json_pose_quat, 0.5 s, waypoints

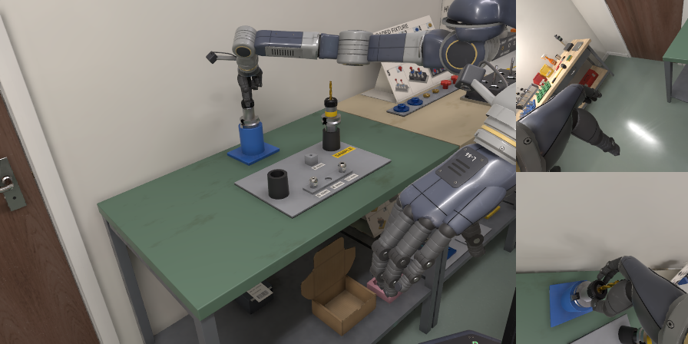R 521 -670 194, 0 0 -100, -19 -98 0, 40, tips 15 19 125, 24 74 125, 6 73 125, -9 41 57, -22 40 52. L 505 319 328, 0 0 -100, -100 0 0, 96, tips 15 12 123, 21 -106 124, 4 -106 125, -13 -107 122, -28 -104 102. Base. Camera 743 647 660, -15 -86 -48, -97 22 -9
{"right": {"position": [0.521, -0.670, 0.194], "rotation": [0.002, -0.995, 0.096, 0.002], "gripper": 0.040, "thumb": [0.015, 0.019, 0.125], "index": [0.024, 0.074, 0.125], "middle": [0.006, 0.073, 0.125], "ring": [-0.009, 0.041, 0.057], "little": [-0.022, 0.040, 0.052]}, "left": {"position": [0.505, 0.319, 0.328], "rotation": [0.001, 0.707, -0.707, -0.001], "gripper": 0.096, "thumb": [0.015, 0.012, 0.123], "index": [0.021, -0.106, 0.124], "middle": [0.004, -0.106, 0.125], "ring": [-0.013, -0.107, 0.122], "little": [-0.028, -0.104, 0.102]}, "base": [0.000, 0.000, 0.000]}

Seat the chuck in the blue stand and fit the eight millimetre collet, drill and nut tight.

{"right": {"position": [0.522, -0.671, 0.194], "rotation": [0.002, -0.925, -0.380, 0.002], "gripper": 0.055, "thumb": [0.015, 0.011, 0.124], "index": [0.024, 0.081, 0.125], "middle": [0.006, 0.081, 0.125], "ring": [-0.010, 0.040, 0.063], "little": [-0.021, 0.040, 0.056]}, "left": {"position": [0.504, 0.318, 0.328]}}
